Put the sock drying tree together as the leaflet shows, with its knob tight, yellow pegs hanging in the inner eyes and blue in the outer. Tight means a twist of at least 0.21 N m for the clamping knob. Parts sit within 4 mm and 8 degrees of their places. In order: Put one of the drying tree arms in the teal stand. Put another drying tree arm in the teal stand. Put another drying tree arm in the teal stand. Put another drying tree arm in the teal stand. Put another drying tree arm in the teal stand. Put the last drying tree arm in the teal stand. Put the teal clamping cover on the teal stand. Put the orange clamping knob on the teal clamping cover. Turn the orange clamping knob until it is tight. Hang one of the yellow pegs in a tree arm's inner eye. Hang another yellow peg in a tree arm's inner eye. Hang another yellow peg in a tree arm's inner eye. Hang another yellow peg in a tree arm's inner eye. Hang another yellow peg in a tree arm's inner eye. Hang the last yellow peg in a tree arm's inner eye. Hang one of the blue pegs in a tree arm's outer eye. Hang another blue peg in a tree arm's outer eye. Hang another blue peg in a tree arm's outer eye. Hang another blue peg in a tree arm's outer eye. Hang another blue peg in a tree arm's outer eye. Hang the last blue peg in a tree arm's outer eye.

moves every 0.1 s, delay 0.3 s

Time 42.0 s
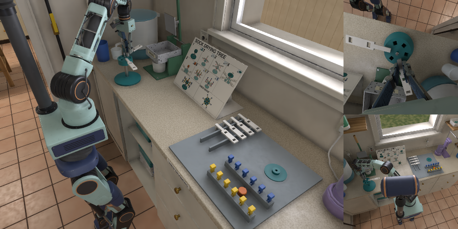C539 R435649593500600501415499552013e430562507

R500505500
R500504500
R500503500
R500503500
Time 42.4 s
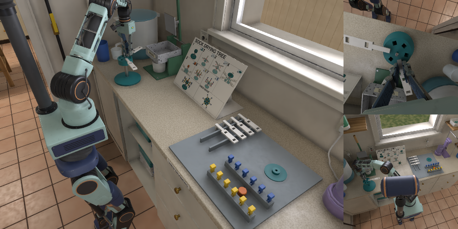C539 R435652593500600501415499552013e430562507

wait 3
R500505500
R500506500
R500507500
R500508500
hold
R500509500
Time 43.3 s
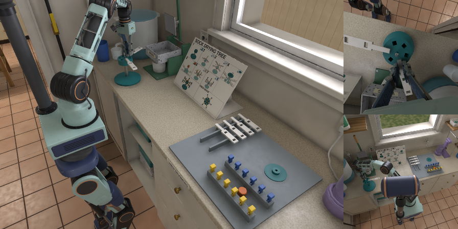C539 R435652594500600501415499552013e431563508

hold
hold
R500506500
R500504500
R500502500
R500500500
R500499500
R500498500
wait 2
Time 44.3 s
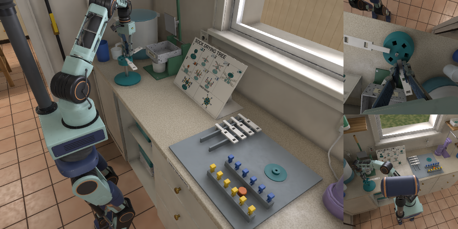C539 R435652594500600501415499552013e430562508

hold
R500501500
R500502500
R500503500
hold
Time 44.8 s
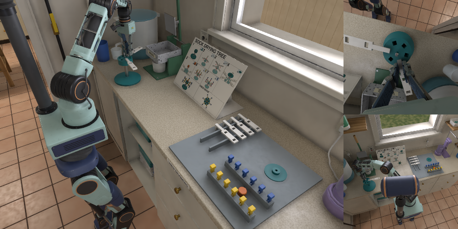C539 R435652594500600501415499552013e430562507

R500502500
hold
hold
R500502500499500500517
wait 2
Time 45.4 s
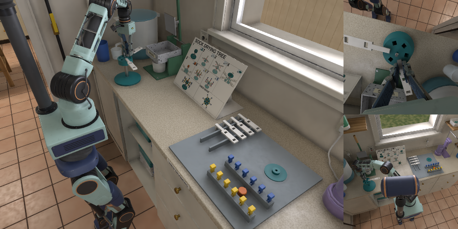C539 R435652594500600501415499552013e430562508

hold
hold
hold
R501499500
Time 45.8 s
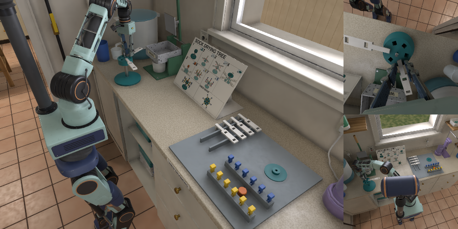C539 R435652594500600500415500552029e430563508

R501494500
R500486500
R500479500
R500482500
hold
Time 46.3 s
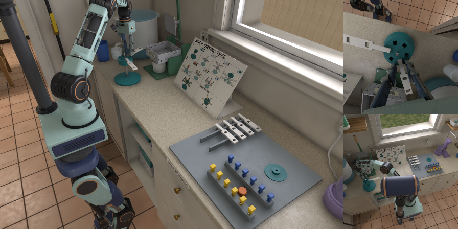C539 R435651593500600500415500552030e430563508

hold
R500500500
hold
R500496500
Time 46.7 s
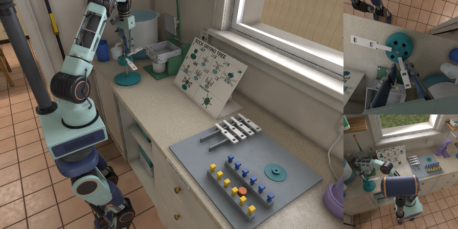C539 R435645593500600501415500552030e430561507

R500489500
R502482497
R505477492
R511479483500502500500
R517485474500505500500
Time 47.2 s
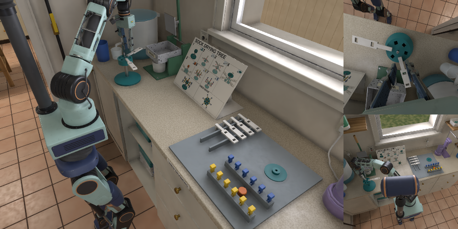C539 R435643593500600500415500552030e429561507

R523492466500509500500
R526497462500512500500
R528500460500514500500e507480468
R527500461500515500500
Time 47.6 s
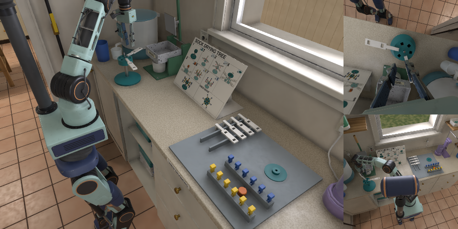C539 R440634586500600501417500555030e430554499

R528500462499516500500
R527500462499517500500
R527501464499517500500
R527502464499517501500
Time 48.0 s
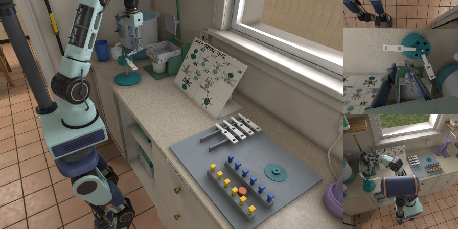C539 R451633569501600502430499571030e432545485

R527503466499517500500
R526503468500517500500
R526503469500517500500
R526503469499517500500
